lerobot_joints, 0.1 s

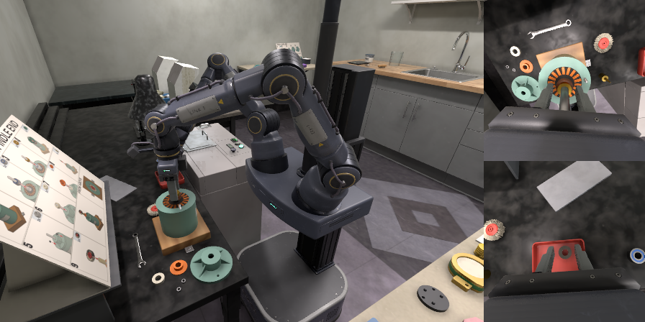R joints 68 36 57 121 -102 30 58, 474 -337 813, 54 0 -84, 0 -100 0, 40. L joints -30 44 -1 77 -18 69 16, 499 -1 923, 0 0 -100, -35 -94 0, 44. Torso joints 440. Base. Camera 609 622 1366, -41 -77 -49, -88 48 0
{"right_j1.pos": 67.8, "right_j2.pos": 36.3, "right_j3.pos": 56.6, "right_j4.pos": 120.9, "right_j5.pos": -101.7, "right_j6.pos": 29.8, "right_j7.pos": 57.8, "right_grip.pos": 36, "left_j1.pos": -29.8, "left_j2.pos": 44.3, "left_j3.pos": -1.2, "left_j4.pos": 77.5, "left_j5.pos": -17.8, "left_j6.pos": 69.3, "left_j7.pos": 16.5, "left_grip.pos": 40, "t1.pos": 440.0, "forward.pos": 0.0, "left.pos": 0.0, "turn_left.pos": 0.0}

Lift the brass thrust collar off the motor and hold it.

{"right_j1.pos": 67.8, "right_j2.pos": 36.3, "right_j3.pos": 56.6, "right_j4.pos": 120.9, "right_j5.pos": -101.7, "right_j6.pos": 29.8, "right_j7.pos": 57.8, "right_grip.pos": 36, "left_j1.pos": -29.8, "left_j2.pos": 44.4, "left_j3.pos": -1.2, "left_j4.pos": 77.3, "left_j5.pos": -17.8, "left_j6.pos": 69.4, "left_j7.pos": 16.4, "left_grip.pos": 3, "t1.pos": 440.0, "forward.pos": 0.1, "left.pos": 0.0, "turn_left.pos": 0.0}
